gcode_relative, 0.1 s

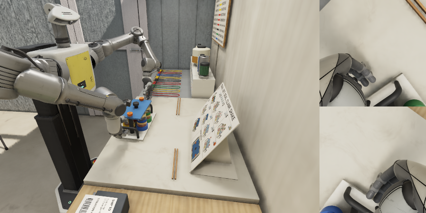R 407 -182 107, 7 83 -55, -5 -55 -84, 26, tips 15 30 134, 24 71 135, 6 73 135, -11 72 131. L 438 178 106, -8 -84 -54, -4 -54 84, 77, tips 11 -5 134, 25 -96 136, 6 -99 135, -11 -98 131. Base. Camera 686 -865 583, -13 88 -46, 99 14 -2

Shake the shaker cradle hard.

T1 G91 G1 X0.1 Y3.1 Z-2.9 A0.0 B0.0 C0.0 S21.5
T1 M100 (thumb) 0.2 4.0 -1.6
T1 M100 (index) 0.0 -1.9 -0.8
T1 M100 (middle) 0.0 1.7 0.2
T1 M100 (ring) 0.0 -1.3 0.0
T2 G91 G1 X-0.8 Y-2.7 Z-3.3 A0.0 B0.0 C0.0 S58.0
T2 M100 (thumb) 0.4 -3.4 0.1
T2 M100 (index) 0.0 3.9 0.2
T2 M100 (middle) 0.0 3.6 0.2
T2 M100 (ring) 0.0 3.0 0.2
